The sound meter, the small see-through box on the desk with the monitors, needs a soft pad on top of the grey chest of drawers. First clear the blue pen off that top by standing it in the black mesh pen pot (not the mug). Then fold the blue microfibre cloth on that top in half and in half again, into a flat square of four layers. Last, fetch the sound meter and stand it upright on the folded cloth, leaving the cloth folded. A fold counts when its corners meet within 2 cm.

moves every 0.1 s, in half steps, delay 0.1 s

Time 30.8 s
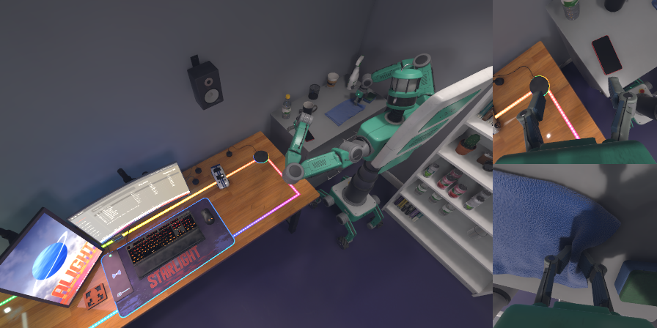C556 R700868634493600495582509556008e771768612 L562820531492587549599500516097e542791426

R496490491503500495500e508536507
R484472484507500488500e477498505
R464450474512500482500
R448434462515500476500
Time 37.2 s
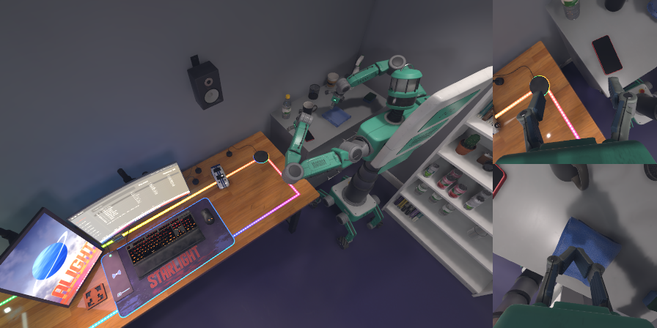C556 R636844600488599511562499579000e726765607 L562820531492587549599500516097e542791426

R427554501505516507500
R457566499503510506500
R482568499e469544494
R504562505501502503500e485544503
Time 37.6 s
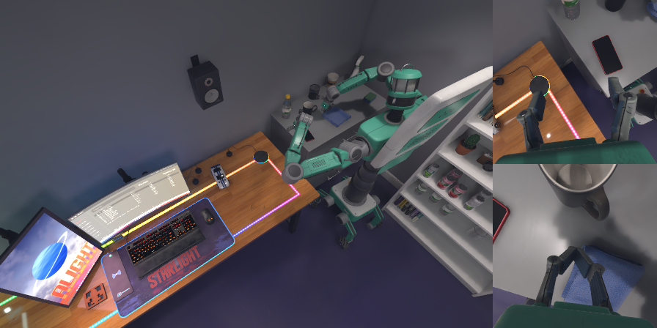C556 R622856600486598514570500572000e710773603 L562820531492587549599500516097e542791426

R513548509e497532505
R518526512e505518507
R518506512
R509492505
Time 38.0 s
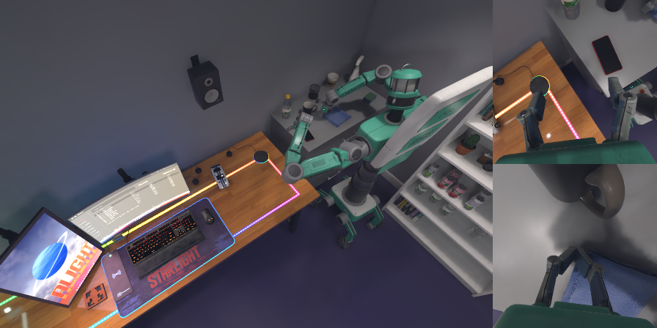C556 R624865602486598514570500571000e710779604 L562820531492587549599500516097e542791426

R500482496
R498454492
R505430491500498500514e509466496
R532420495499492497500e533462507
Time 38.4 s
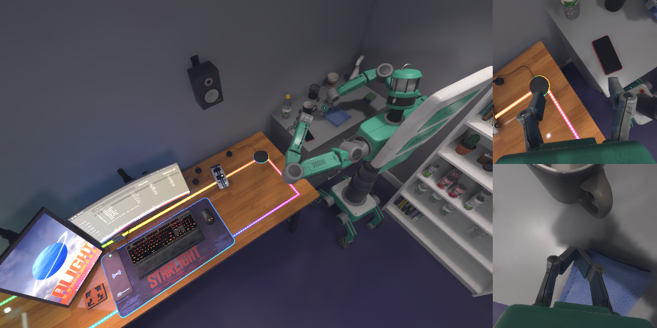C556 R624859602485598514570500572000e711776604 L562820531492587549599500516097e542791426

R564428496497486494533
R590440499497480494500
R604450497495476493540e586468522
R608454498494474490500e591478520
